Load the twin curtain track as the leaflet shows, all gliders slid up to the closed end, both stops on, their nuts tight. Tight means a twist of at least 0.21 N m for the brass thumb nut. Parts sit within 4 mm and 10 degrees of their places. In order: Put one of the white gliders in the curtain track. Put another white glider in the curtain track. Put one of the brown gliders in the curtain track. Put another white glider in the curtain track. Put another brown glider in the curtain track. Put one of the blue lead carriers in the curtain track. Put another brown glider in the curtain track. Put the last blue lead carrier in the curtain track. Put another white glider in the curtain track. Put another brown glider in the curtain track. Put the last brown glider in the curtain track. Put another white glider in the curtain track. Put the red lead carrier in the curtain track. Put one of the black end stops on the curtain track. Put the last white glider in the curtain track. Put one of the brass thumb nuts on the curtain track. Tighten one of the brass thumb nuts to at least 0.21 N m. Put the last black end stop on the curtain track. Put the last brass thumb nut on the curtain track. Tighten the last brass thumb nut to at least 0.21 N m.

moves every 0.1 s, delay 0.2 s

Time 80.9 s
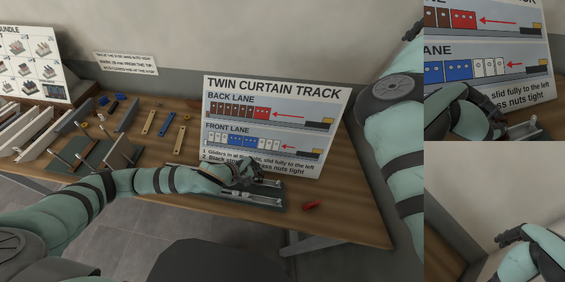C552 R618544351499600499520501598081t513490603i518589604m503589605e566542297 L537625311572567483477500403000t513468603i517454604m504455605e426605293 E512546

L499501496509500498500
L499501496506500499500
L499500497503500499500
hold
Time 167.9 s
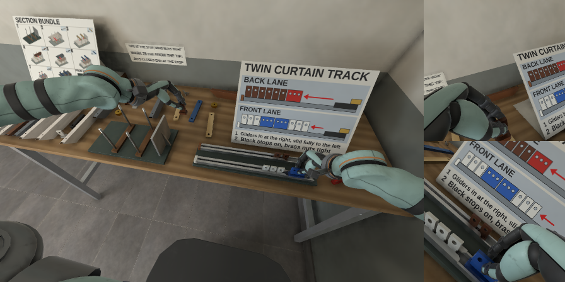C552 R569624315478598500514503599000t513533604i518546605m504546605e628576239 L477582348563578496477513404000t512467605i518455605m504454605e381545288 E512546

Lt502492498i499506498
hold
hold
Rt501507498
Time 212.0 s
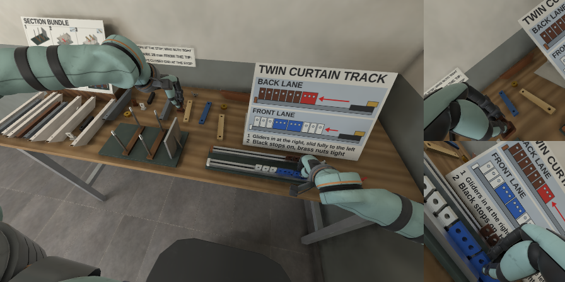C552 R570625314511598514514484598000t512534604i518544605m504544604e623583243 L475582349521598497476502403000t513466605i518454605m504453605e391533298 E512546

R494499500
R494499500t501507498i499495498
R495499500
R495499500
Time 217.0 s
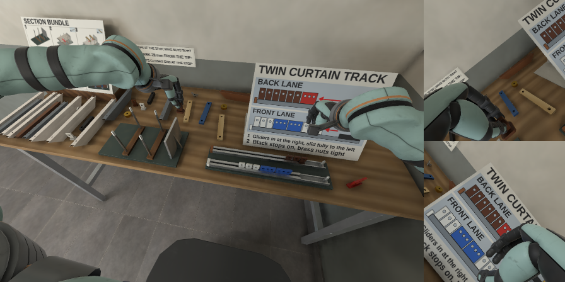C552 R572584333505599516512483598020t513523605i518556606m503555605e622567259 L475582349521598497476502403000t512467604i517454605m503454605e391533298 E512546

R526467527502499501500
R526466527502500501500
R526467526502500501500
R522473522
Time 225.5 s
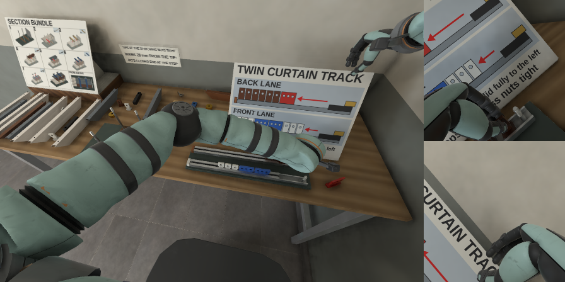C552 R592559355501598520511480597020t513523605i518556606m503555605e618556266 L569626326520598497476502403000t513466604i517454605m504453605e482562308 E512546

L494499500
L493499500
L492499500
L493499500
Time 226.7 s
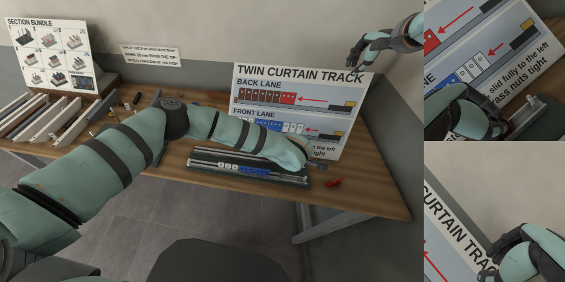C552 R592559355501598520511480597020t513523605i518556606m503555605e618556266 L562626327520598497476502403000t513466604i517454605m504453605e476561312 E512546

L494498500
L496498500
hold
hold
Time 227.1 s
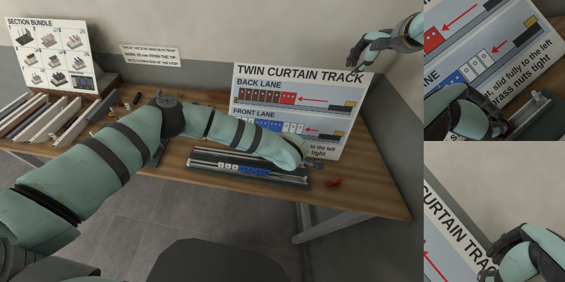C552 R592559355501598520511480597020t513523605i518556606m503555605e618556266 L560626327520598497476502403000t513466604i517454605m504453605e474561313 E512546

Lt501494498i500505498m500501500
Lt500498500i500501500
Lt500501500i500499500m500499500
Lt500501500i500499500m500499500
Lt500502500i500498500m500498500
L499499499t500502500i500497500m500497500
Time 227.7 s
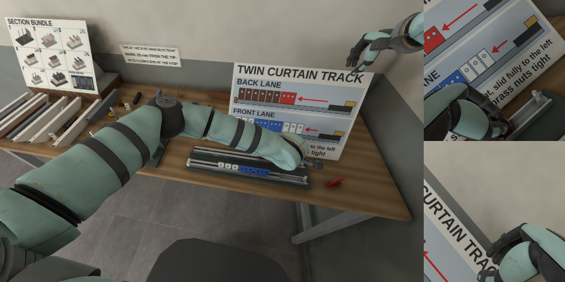C552 R592559355501598520511480597020t513523605i518556606m503555605e618556266 L560626327520598497476502403002t512468605i517453606m504452605e474561313 E512546

Lt500507500i500494500m500494500
Li500494500
hold
hold
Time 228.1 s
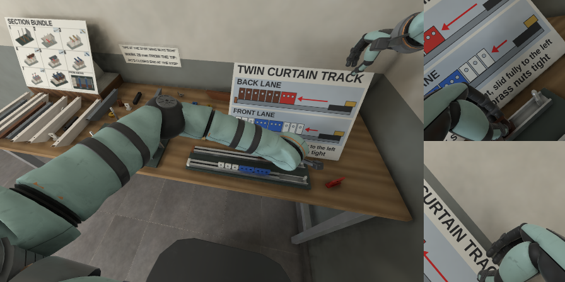C552 R592559355501598520511480597020t513523605i518556606m503555605e618556266 L560626327520598497476502403008t512470605i517450606m504449605e474561313 E512546

hold
hold
L499497499
L499493499
L498489499
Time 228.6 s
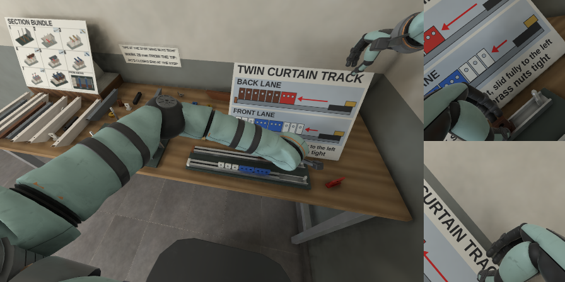C552 R592559355501598520511480597020t513523605i518556606m503555605e618556266 L560626327520598497476502403017t512475605i517446606m504446605e474561313 E512546

L498484499
L496479501500501500500
L488473503501505500500e485481508
L479467504501510501500
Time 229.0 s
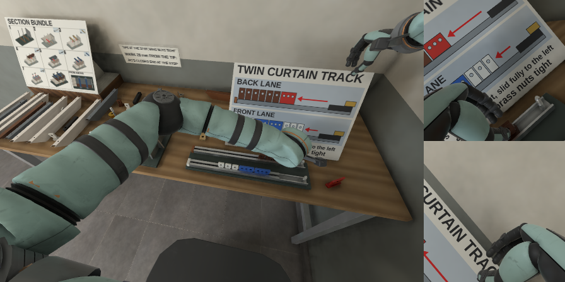C552 R592559355501598520511480597020t513523605i518556606m503555605e618556266 L560621327520598497476502403017t512475605i517446606m504446605e473559314 E512546

L473463505502513501500
L470462507502514501500t500503500i500498500m500498500
L469462508502514502500t500505500i500496500m500496500
L468465507502515502500
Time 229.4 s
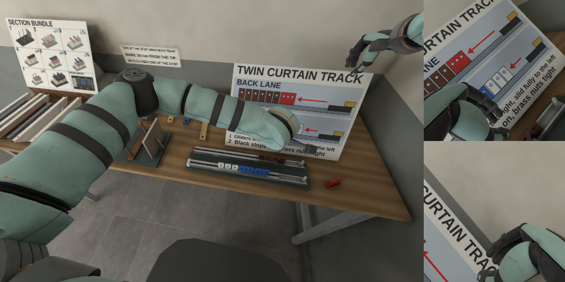C552 R592559355501598520511480597020t513523605i518556606m503555605e618556266 L551607330519598497461505408017t512475605i517446606m504446605e462550318 E512546

L467473507502516502500
L466482507502517502500
L465487508501518502500
L464489508501518501500
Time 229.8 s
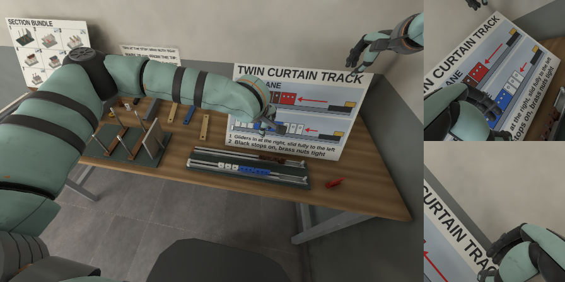C552 R592559355501598520511480597020t513523605i518556606m503555605e619556266 L535594334515599497438507421025t512480605i517442606m504442605e440541321 E512546

L464490507502518501500
L464490507502517501500
L464490507501517501500
L465491507501518501500
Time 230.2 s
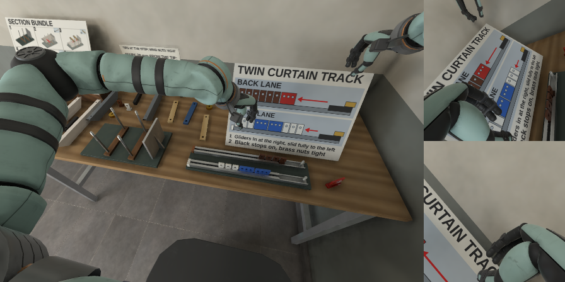C552 R592559355501598520511480597020t513523605i518556606m503555605e619556266 L520589337512599496420508441026t512480605i517442606m504442605e422539317 E512546

L464490508502518501500
L464490508502518501500
L464490508501517501500
L465490507501517502500
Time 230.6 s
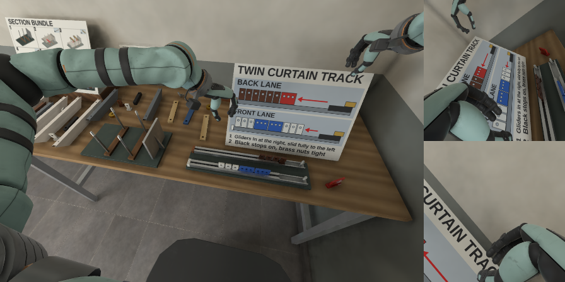C552 R592559355501598520511480597020t513523605i518556606m503555605e619556266 L507586341510599496408508461026t512480605i517442606m504442605e411539313 E512546

L465490506502518502500
L465490507502518501500
L464490507502518501500
L466491507501517501500
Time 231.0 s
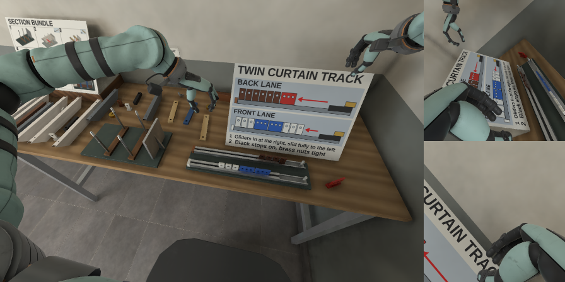C552 R592559355501598520511480597020t513523605i518556606m503555605e619556266 L491582344507600497401507487026t512480605i517442606m504442605e402541308 E512546

L473493506501513501500
L481495504501509501500
L490497501500505501500e501496500
hold
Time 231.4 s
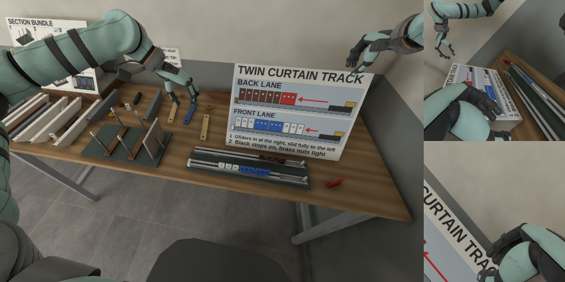C552 R592559355502598520511480597020t513523605i518556606m503555605e619556266 L478579347506600498401506509026t512480605i517442606m504442605e398542305 E512546

L500498498
hold
hold
hold
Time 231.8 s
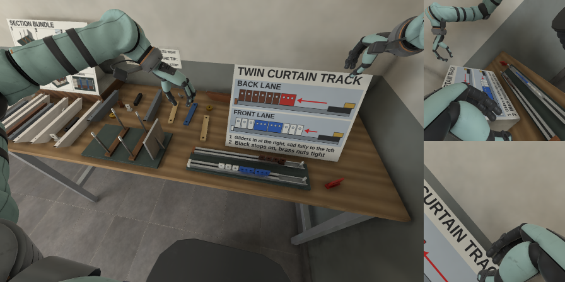C552 R592560355502598520511480597020t513523605i518556606m503555605e619557266 L477579348505600498401505512026t512480605i517442606m504442605e398541305 E512546

L500499499
L501499499
hold
L500499499
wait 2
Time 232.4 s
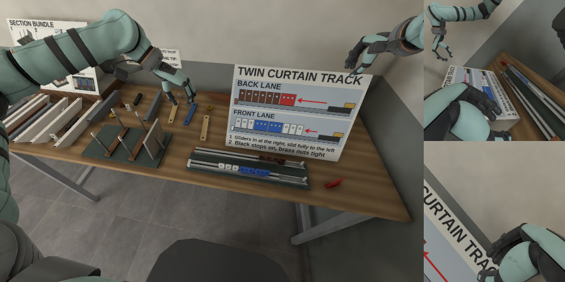C552 R592560355502598520511480597020t513523605i518556606m503555605e619557266 L477580348505600498401505512026t512480605i517442606m504442605e398541305 E512546

B500501500
B501506500
B502513500
B503519500
B503525500
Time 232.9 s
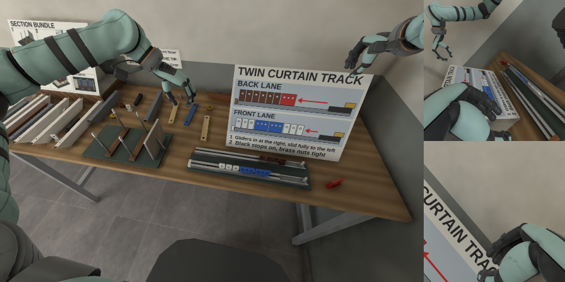C552 R592560355501598520511480597020t513523605i518556606m503555605e617557267 L477579348505600498401505512026t512480605i517442606m504442605e396541306 E512546

B504531500
B505537500
B506542500
B506547500
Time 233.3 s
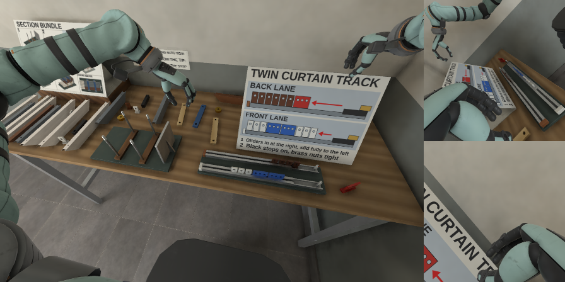C552 R592560355501598520511480597020t513523605i518556606m503555605e618557266 L477580348505600498401505512026t512480605i517442606m504442605e397541306 E512546

B507552500
B507556500
B508560500
B509564500
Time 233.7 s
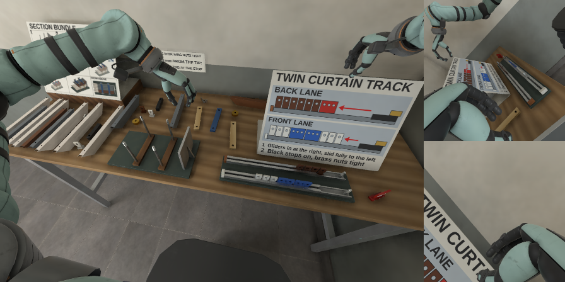C552 R592560355501598520511480597020t513523605i518556606m503555605e618557266 L477580348505600498401505512026t512480605i517442606m504442605e397541306 E512546

B509566500
B509568500
B509570500
B509571499
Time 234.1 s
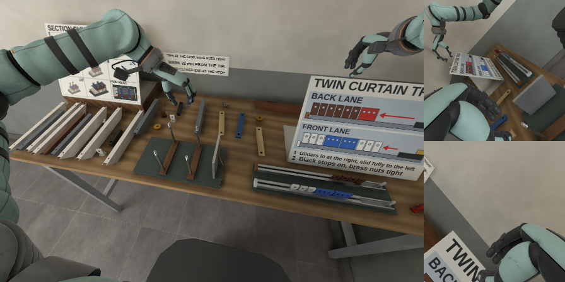C552 R592560355501598520511480597020t513523605i518556606m503555605e622557265 L477580348505600498401505512026t512480605i517442606m504442605e401541304 E512546

B509572499
B510572500
B510570500
B509569500
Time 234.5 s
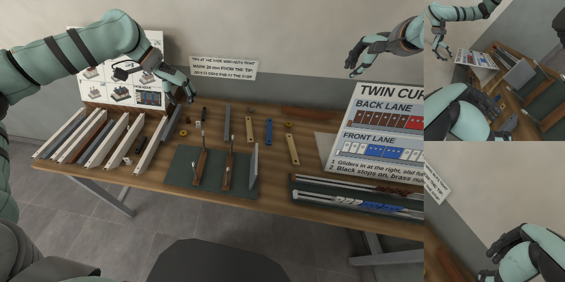C552 R592560355502598520511480597020t513523605i518556606m503555605e619557266 L477580348505600498401505512026t512480605i517442606m504442605e398541306 E512546

B509568500
B509566500
B508563500
B507559500
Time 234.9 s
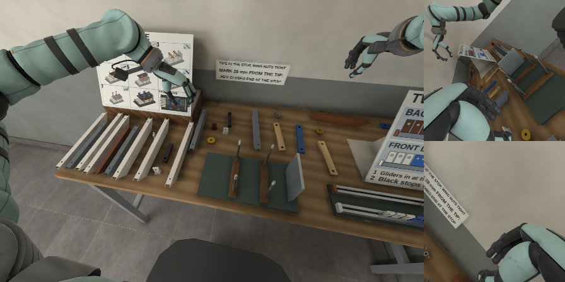C552 R592560355502598520511480597020t513523605i518556606m503555605e619557266 L477580348505600498401506512026t512480605i517442606m504442605e398541305 E512546

B507556500
B507551500
B506546500
B506542500
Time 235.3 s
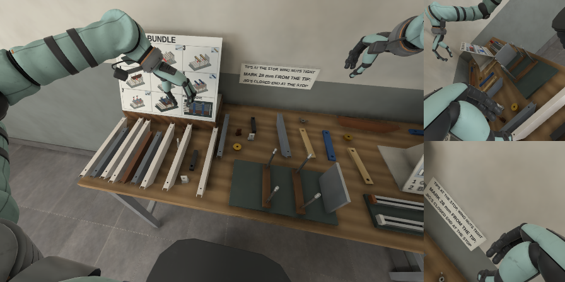C552 R592560355502598520511480597020t513523605i518556606m503555605e620557266 L477580348505600498401506512026t512480605i517442606m504442605e399541305 E512546

B505537500
B504531500
B503524500
B503518500
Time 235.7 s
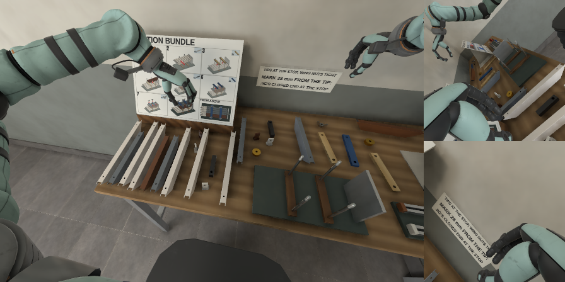C552 R592560355502598520511480597020t513523605i518556606m503555605e620557265 L477580348505600498401506512026t512480605i517442606m504442605e399541305 E512546

B502512500
B500506500
hold
hold
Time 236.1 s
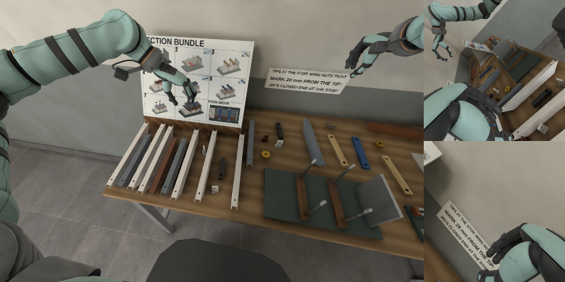C552 R592560355502598520511480597020t513523605i518556606m503555605e620557265 L477580348505600498401506512026t512480605i517442606m504442605e399541305 E512546

hold
hold
hold
Re501496500
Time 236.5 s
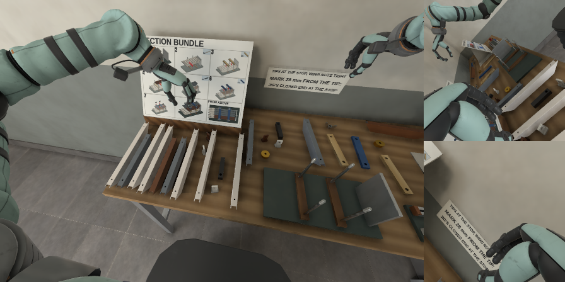C552 R592560355501598520511480597020t513523605i518556606m503555605e619557266 L477580348505600498401505512026t512480605i517442606m504442605e398541306 E512546

Re506483495
Re508471491
Re507467490
Re505467490
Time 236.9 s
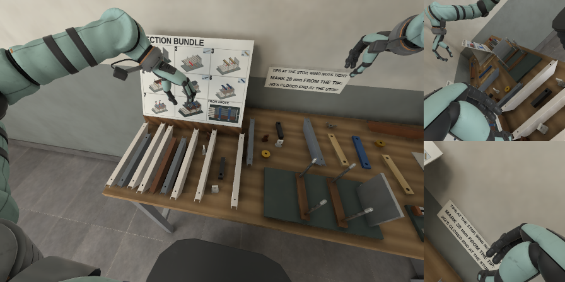C552 R592560355502598520511480597020t513523605i518556606m503555605e621550263 L477579348505600498401505512026t512480605i517442606m504442605e398541305 E512546

Re502469492
Re500471494
Re498472495 Le502503502
Re496474496
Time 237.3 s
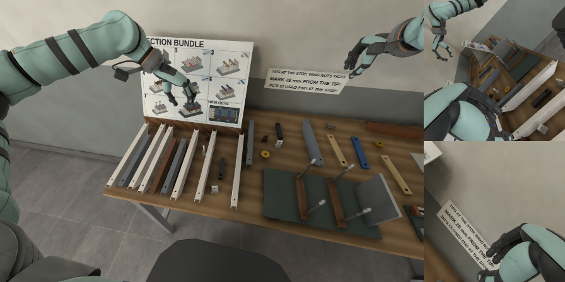C552 R592560355502598520511480597020t513523605i518556606m503555605e623536259 L477580348505600498401505512026t512480605i517442606m504442605e398541306 E512546

Re496479497
hold
hold
hold
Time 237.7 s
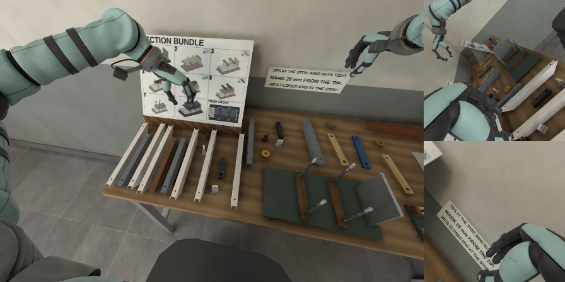C552 R592559355502598520511480597020t513523605i518556606m503555605e622527257 L477579347505600498401505512026t512480605i517442606m504442605e398541305 E512546

hold
R493506499499498501500t500502500i500498500m500498500 L503504494i500499500m500499500
R486515499498496503500t500504499i500497499m500499500 L506510490500501500500t501502500i500498500m500498500
R479524500498494504500t500502500i500498500m500499500 L509516486500502500500
R474530500497493505500 L512520483500502501500t500502500e502506501
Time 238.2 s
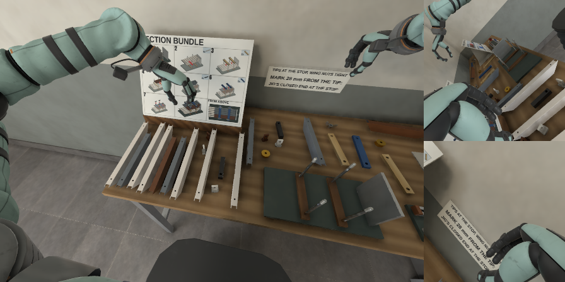C552 R591560355501598519510481598019t513523605i518555606m503555605e622527257 L477580347505600498401505512026t512480605i517442606m504442605e398542305 E512546

R472533500497492506500 L513522481501502501500
R472534500497491506500 L514523480501502500500
R472535500497491506500 L514525480500502500500
R471533501497492506500 L513523481500502500500
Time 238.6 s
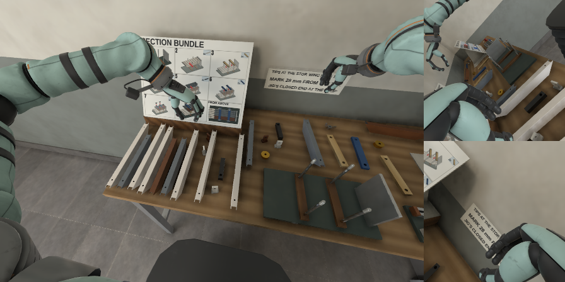C552 R579577356490599514500486599016t513525604i518553606m503554605e620536263 L483592340504600498401504515029t513482605i517440606m504440605e398548306 E512546

R471534501496492506500 L513522482500503500500
R471533501496492506500 L512521484
R473532500497492506500 L509520487501501500500
R476530500498493505500 L506519490501501500500
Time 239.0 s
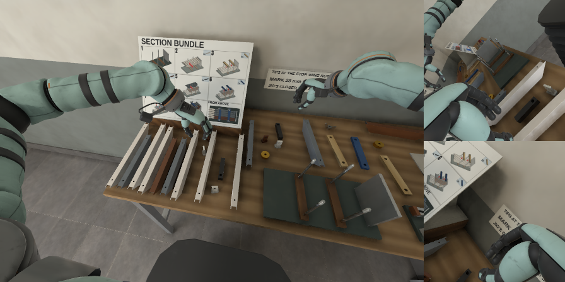C552 R566592357480598506488492599016t513525604i518553606m503554605e617545270 L489602332503600498402504519030t513482605i517440606m504440605e400553307 E512546

R483528500499496503500 L505518494
R489526500 L503517497
R492525499 L502517498
R493523499500500500500 L503517498e505508503
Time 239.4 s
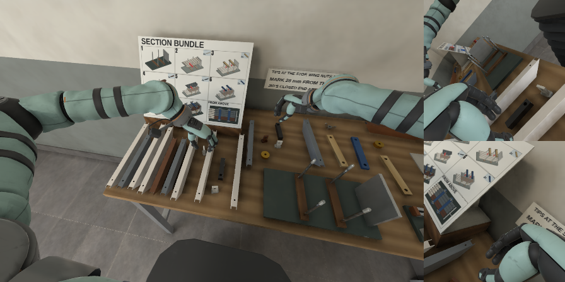C552 R557604357474597501480494598016t513525604i518553606m503554605e614552273 L492610329503600499402504520030t513482605i517440606m504440605e401557308 E512546

R494523499 L503517499
R494522499e493512505 L502516499
R495517499 L502512499500500500500
R497512499 L501508498
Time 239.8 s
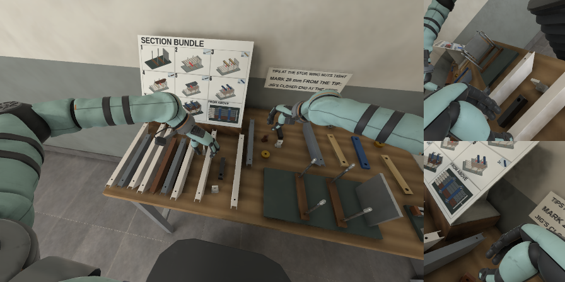C552 R553617357474597501480494598016t513525604i518553606m503554605e610559275 L493619328503600499402504520030t513482605i517440606m504440605e403561308 E512546

R498506499 L500504498
hold
hold
hold
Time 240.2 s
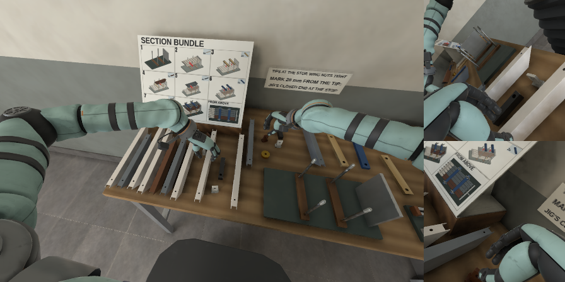C552 R552622357474597501480494598016t513525604i518553606m503554605e609561276 L493623328503600498402504520030t513482605i517440606m504440605e404563308 E512546

R500500498 L500499499
R500502498 L501501499
R500503499 L501503499
R500504499 L501504499
R500504499501501500500 L500504499
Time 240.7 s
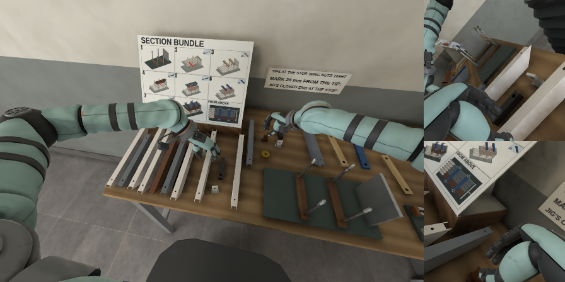C552 R552623357474597501480494598016t513525604i518553606m503554605e609562276 L494624328503600498402504520030t513482605i517440606m504440605e404564308 E512546

R500504498 L500504499
R499504498500501500500 L500504499
R499504499 L500503499
R500504499 L500503500
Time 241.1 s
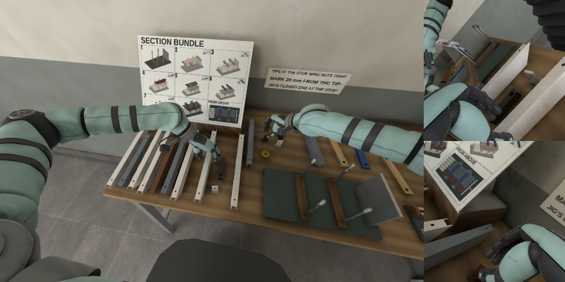C552 R552625357474597502481493598016t513525604i518553606m503554605e609564276 L494626328504600498402504520030t513482605i517440606m504440605e405565308 E512546

R500504498 L500503500
R500504499 L500504499
R500504499 L500504498
R499503499 L501503499
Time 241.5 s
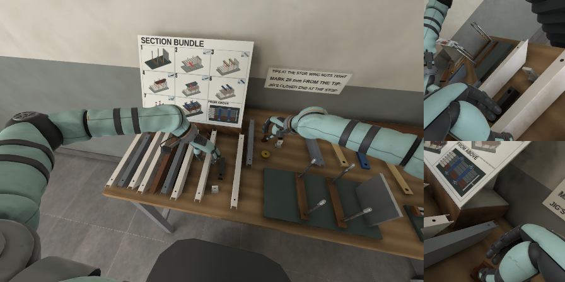C552 R552628357474597501482494598016t513525604i518553606m503554605e608565276 L494628328503600498402504520030t513482605i517440606m504440605e405566308 E512546

R499502499 L501502499
hold
R500499498
hold
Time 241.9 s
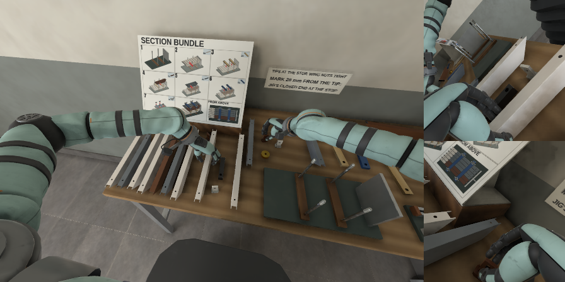C552 R552630357474597501482494598016t513525604i518553606m503554605e608566276 L494630328503600498402504520030t513482605i517440606m504440605e405568308 E512546

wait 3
Rt500505500i500494500m500496500 Lt500494500i500506500m500505500
hold
Rt500505500i500494500m500496500 Lt500494500i500506500m500505500
Rt500505500i500493500m500495500 Lt500495500i500505500m500505500
